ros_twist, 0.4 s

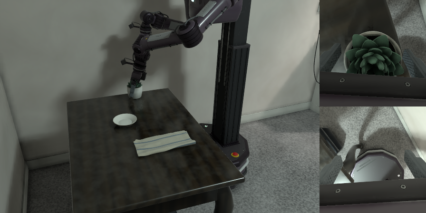R 371 -215 175, 13 -7 -99, -50 -87 0, 110. L 494 -2 39, 23 -12 -97, -49 -87 0, 110. Camera 860 1414 680, -30 -84 -45, -94 35 -1

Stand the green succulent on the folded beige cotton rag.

right_twist: {linear: {x: 0.000, y: 0.000, z: 0.000}, angular: {x: 0.00, y: 0.00, z: 0.00}}
right_gripper: {position: 0.110}
left_twist: {linear: {x: 0.001, y: 0.000, z: -0.004}, angular: {x: 0.00, y: 0.00, z: 0.00}}
left_gripper: {position: 0.075}
